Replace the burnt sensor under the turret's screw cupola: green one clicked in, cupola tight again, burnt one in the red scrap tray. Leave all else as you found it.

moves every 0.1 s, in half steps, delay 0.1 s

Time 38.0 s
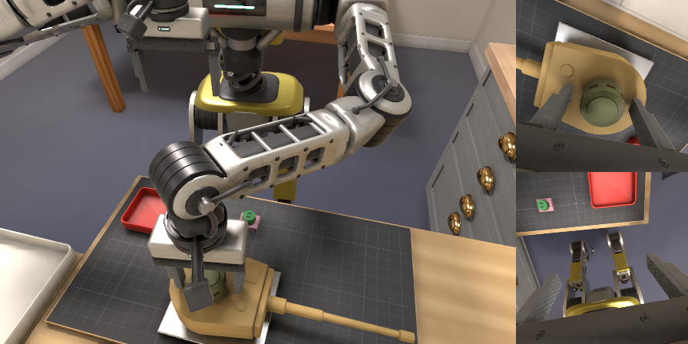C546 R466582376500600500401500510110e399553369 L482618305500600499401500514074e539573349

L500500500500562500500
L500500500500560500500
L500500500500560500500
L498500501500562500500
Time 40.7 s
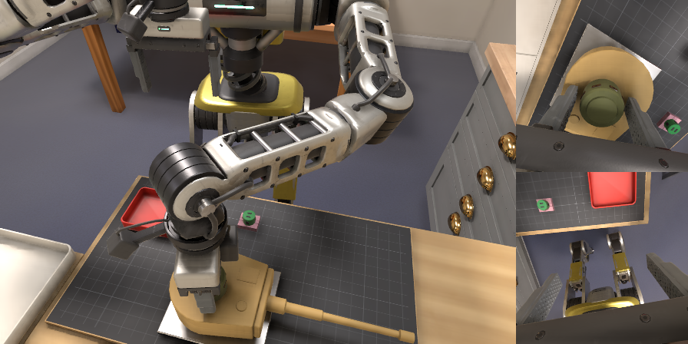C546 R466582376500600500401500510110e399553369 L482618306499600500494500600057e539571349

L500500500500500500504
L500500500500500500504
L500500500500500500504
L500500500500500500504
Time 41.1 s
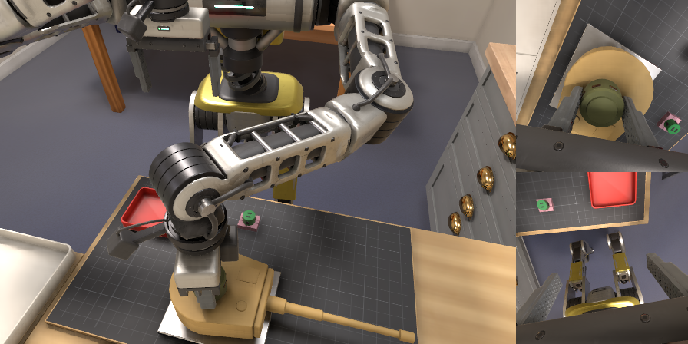C546 R466582376500600500401500510110e399553369 L482618306499600500494500600050e539571349

hold
L500500500500500500504
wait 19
L500500500500484500500
L500500500500452500500
L500500500500428500500
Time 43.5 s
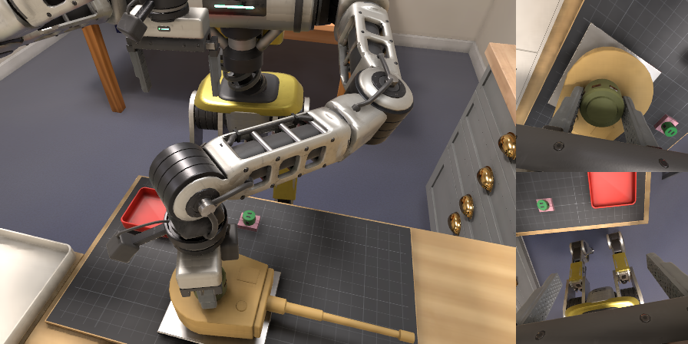C546 R466582376500600500401500510110e399553369 L482618306499600500485500599049e539571349

L500500500500420500500
L500500500500420500500
L500500500500422500500
L500500500500422500500
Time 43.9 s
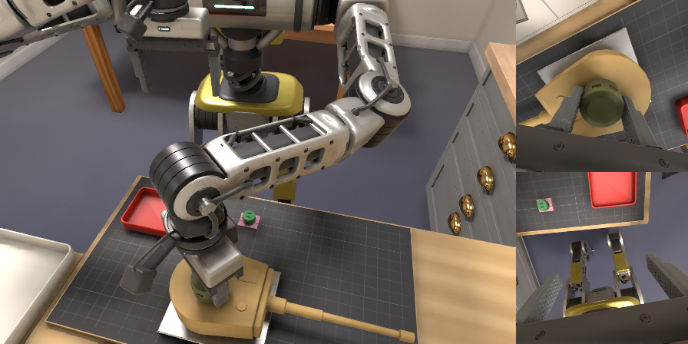C546 R466582376500600500401500510110e399553369 L482618306499600500432500573049e539573350

L500500500500420500500
L500500500500420500500
L500500500500420500500
L500500500500420500500
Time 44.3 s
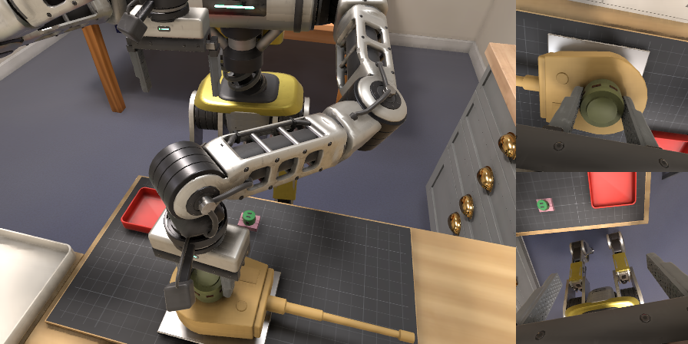C546 R466582376500600500401500510110e399553369 L482618305500600499403500522049e538575350

L500500500500422500500
L500500500500422500500
L500500500500420500500
L500500500500420500500
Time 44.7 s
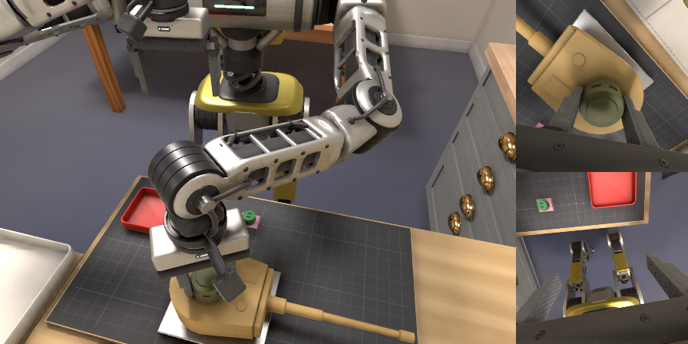C546 R466582376500600500401500510110e399553369 L482618305500600499407500464049e537577350

L500500500500420500500
L500500500500422500500
L500500500500422500500
L500498500500420500500
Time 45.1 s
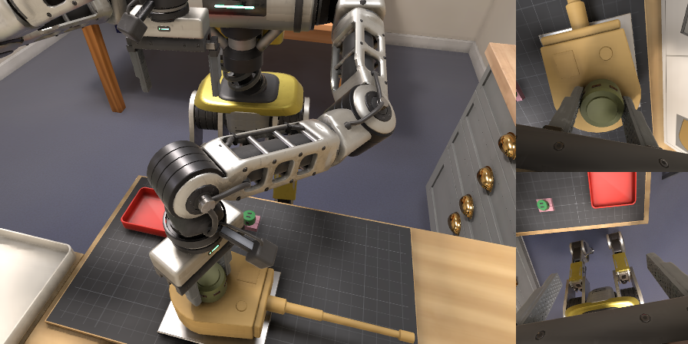C546 R466582376500600500401500510110e399553369 L482618306500600499443500418049e536579351

L500498500500420500500
L500498500500420500500
L500498500500438500500
L500500500500470500500
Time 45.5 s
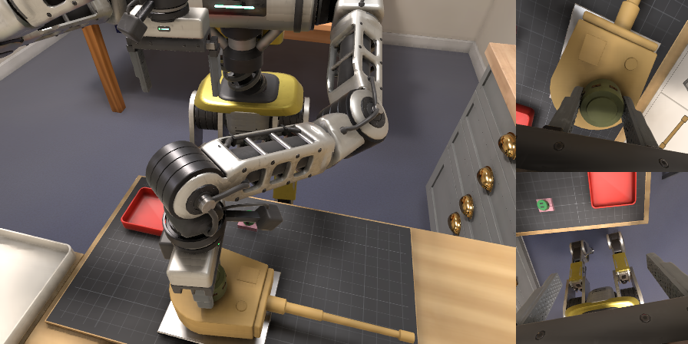C546 R466582376500600500401500510110e399553369 L482618306501600500499500400049e534581352

hold
hold
hold
hold
L500498500
hold
hold
L500500500
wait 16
L500500500500500500525
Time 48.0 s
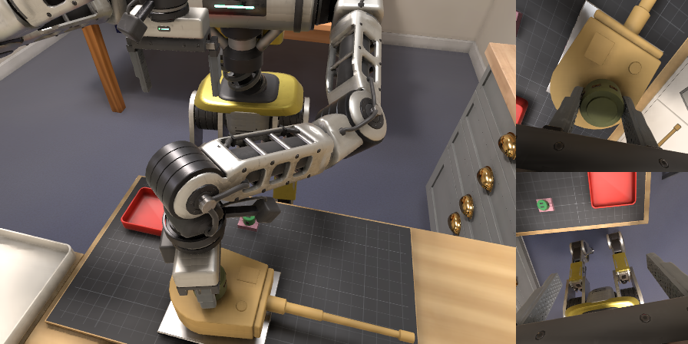C546 R466582376500600500401500510110e399553369 L482618306501600500506500400049e534582352

hold
hold
hold
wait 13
L500500500500512500500
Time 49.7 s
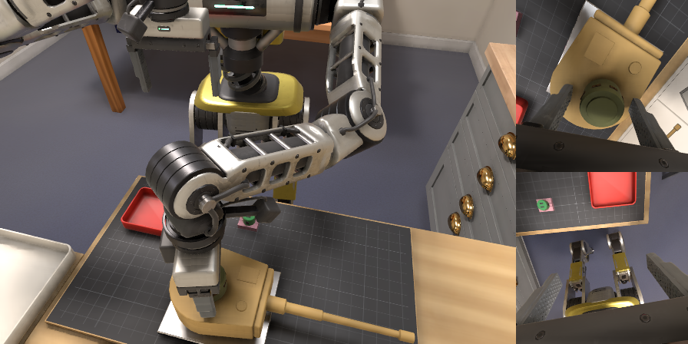C546 R466582376500600500401500510110e399553369 L482618306501600500506500400074e534582352

L500500500500536500500
L500500500500554500500
L500500500500560500500
L500500500500562500500
